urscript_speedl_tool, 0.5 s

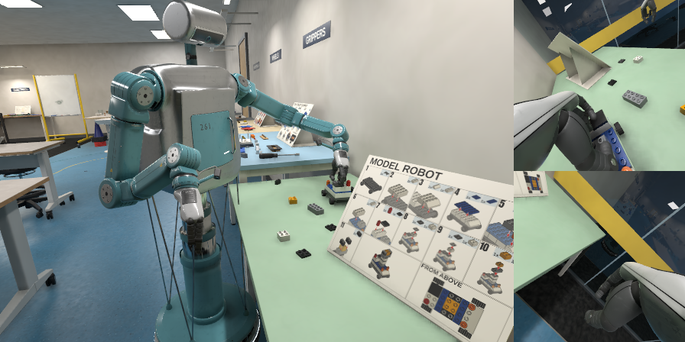R -159 356 639, 0 100 0, 22 0 -98, 15, tips 15 26 124, 15 68 125, 7 44 74. L 304 380 1133, -22 97 -6, -14 3 99, 28, tips 17 -17 107, 16 -78 107, 6 -43 74. Base. Camera 458, -1 27 96, 100 4 0

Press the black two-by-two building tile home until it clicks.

speedl(in_tool([0.000, 0.000, 0.000, 0.00, 0.00, 0.00]), a=5) # right
rq_move(217) # right
set_thumb([0.000, 0.000, 0.000]) # right
set_index([0.000, 0.000, 0.000]) # right
set_middle([0.000, 0.000, 0.000]) # right
speedl(in_tool([0.003, -0.001, -0.007, 0.00, 0.00, 0.00]), a=5) # left
rq_move(173) # left
set_thumb([0.000, 0.000, 0.000]) # left
set_index([0.000, 0.000, 0.000]) # left
set_middle([0.000, 0.000, 0.000]) # left
set_base([0.000, 0.000, 0.000])
